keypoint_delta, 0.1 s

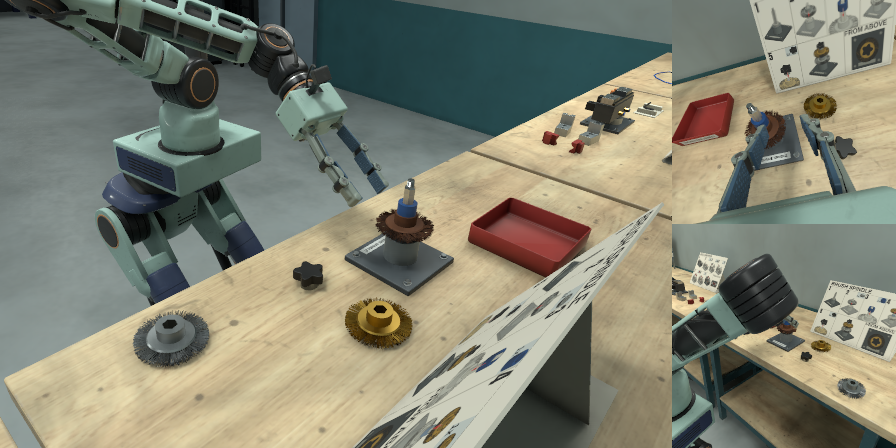R 64 351 713, 59 61 -53, -67 -1 -75, 58. Base. Camera 497, 3 51 86, 100 -6 0

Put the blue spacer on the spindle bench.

R530489516503499509509501505 B500500500
